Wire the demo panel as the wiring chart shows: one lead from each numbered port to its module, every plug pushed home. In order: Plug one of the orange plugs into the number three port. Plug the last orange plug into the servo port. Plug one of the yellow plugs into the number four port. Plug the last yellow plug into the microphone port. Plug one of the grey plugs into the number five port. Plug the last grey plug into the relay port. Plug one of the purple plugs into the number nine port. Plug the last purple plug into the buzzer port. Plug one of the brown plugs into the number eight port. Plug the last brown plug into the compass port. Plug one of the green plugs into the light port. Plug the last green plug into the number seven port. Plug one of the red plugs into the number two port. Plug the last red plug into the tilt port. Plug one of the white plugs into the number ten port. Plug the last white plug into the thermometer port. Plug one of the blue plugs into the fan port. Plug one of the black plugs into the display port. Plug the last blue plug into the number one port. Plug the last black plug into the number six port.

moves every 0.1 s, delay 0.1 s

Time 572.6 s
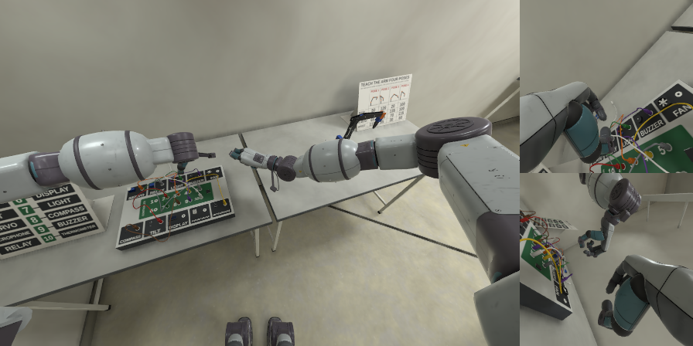C551 R471646391441558556429430498006t524539633i526577635m509554593e608568325 L411639375464593494543510410006t524461633i526423635m509445593e348566290 E500551

L484499515503485491500
L484499514503485491500e498498498
L483500513504485492500e498498499
L483500514504485493500e499500499
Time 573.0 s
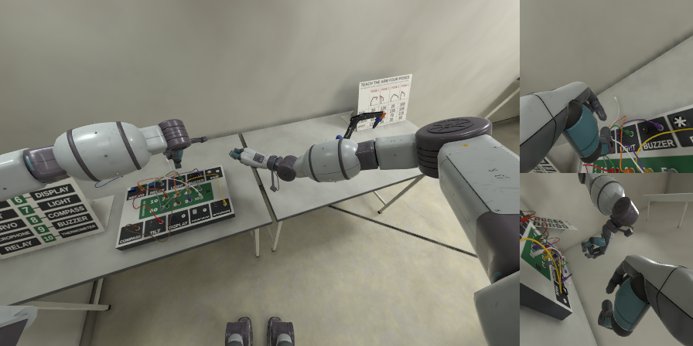C551 R471646391441558556429430498006t524539633i526577635m509554593e608568325 L405640381479597490562506422006t524461633i526423635m509445593e348566289 E500551

L484501514505485493500e500502499
L484500514505484493500
L483500513505484494500
L484502513505484494500
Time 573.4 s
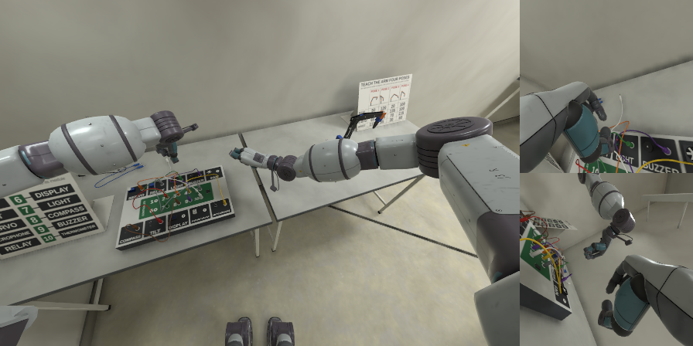C551 R471646391441558556429429498006t524539633i526577635m509554593e608568325 L399639387491599493578503438006t524461633i526423635m509445593e348566289 E500551

L484500514506485495500
L485501514506484495500
L484501514507484496500
L484502514507484497500
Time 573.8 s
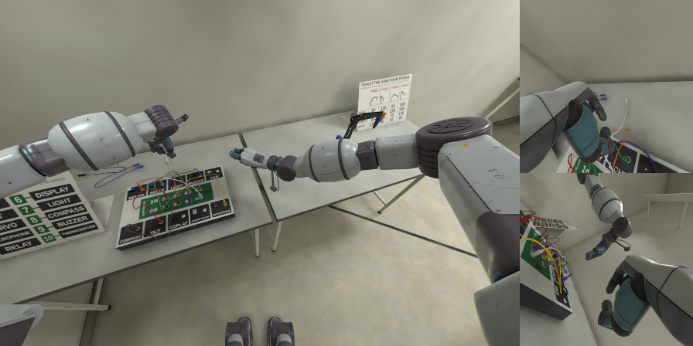C551 R471646391441558556429430498006t524539633i526577635m509554593e608568325 L393640393500600499590499457006t524461633i526423635m509445593e348568290 E500551

L484502514507484498500
L485503514507484498500e505503506
L484503514507484498500
L484503515507484499500
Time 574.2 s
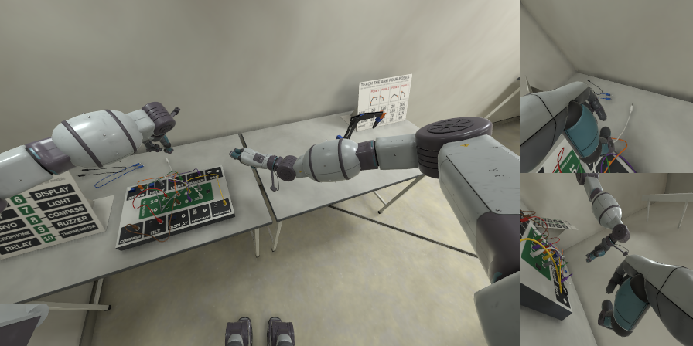C551 R471646391441558556429430498006t524539633i526577635m509554593e608568325 L386641399504599509598498479006t524461633i526423635m509445593e350570291 E500551

L484504515507484499500
L484505515508484500500
L482505516508484501500
L483506516507484502500
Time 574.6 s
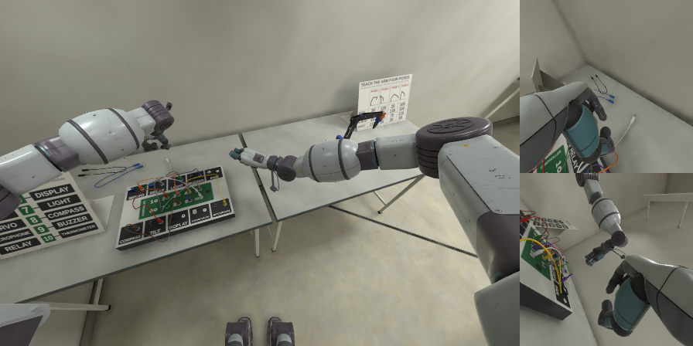C551 R471646391441558556429430498006t524539633i526577635m509554593e608568325 L379642406503598520600497502006t524461633i526423635m509445593e353573294 E500551

L483509516507483502500
L483512516507483503500e515508514
L484517516508484503500e517509515
L486521514508484504500
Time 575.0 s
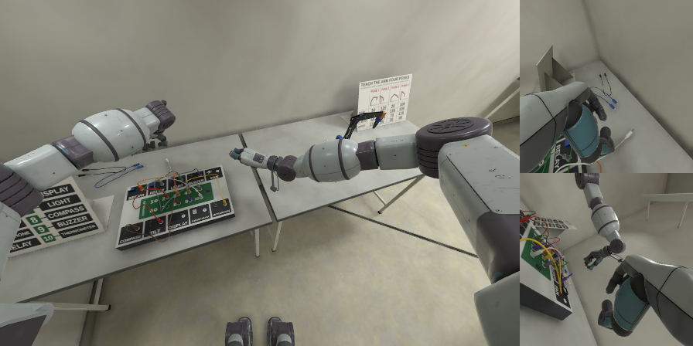C551 R471646391441558556429430498006t524539633i526577635m509554593e608568325 L372646413495595530597497525006t524461633i526423635m509445593e359576299 E500551

L490528510507484505500
L494535506506484505500
L498538503506486505500
L500538501505490504500e522518510
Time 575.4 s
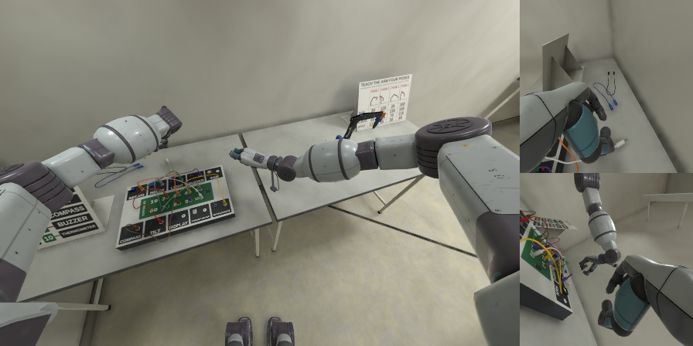C551 R471647391441558556429430498006t524539633i526577635m509554593e608569325 L367657418483592536589499546006t524461633i526423635m509445593e368583305 E500551

L501530500503494503500
L500516500
L500506499
hold
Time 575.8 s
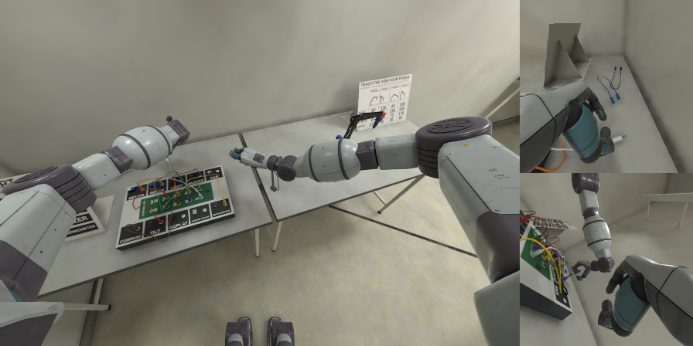C551 R471646391441558556429430498006t524539633i526577635m509554593e608568325 L366668418475589538583500555006t524461633i526423635m509445593e375589308 E500551

hold
hold
hold
hold
L501517505t500504500i499496500
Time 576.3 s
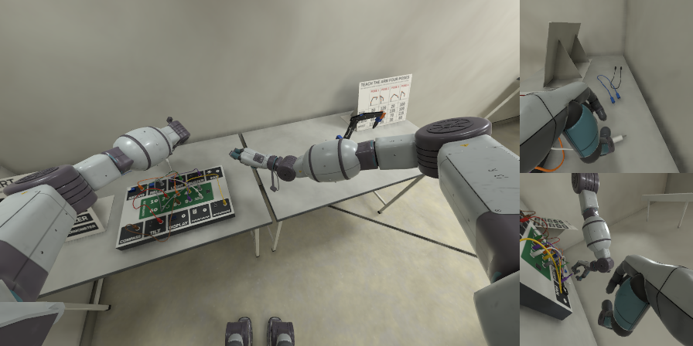C551 R471647391441558556429430498006t524539633i526577635m509554593e608568325 L366669418475589538583500555006t524461633i526423635m509445593e375589308 E500551

L501532510t500506500i499494500
L501538511
L498529511
L496521508
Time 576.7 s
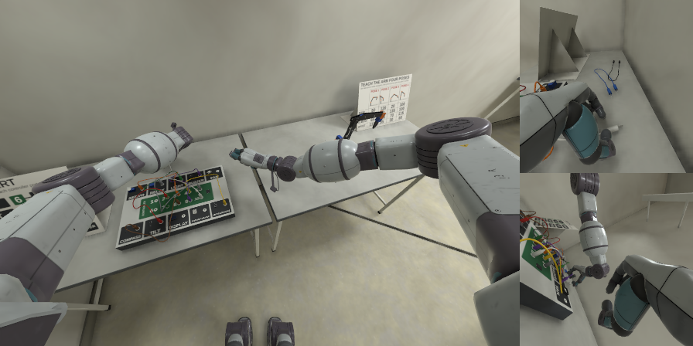C551 R471647391441558556429430498006t524539633i526577635m509554593e608569324 L367680422475589538583500555014t524466633i526417635m509445593e382594311 E500551

L496515505
L497508502
L499504501
hold
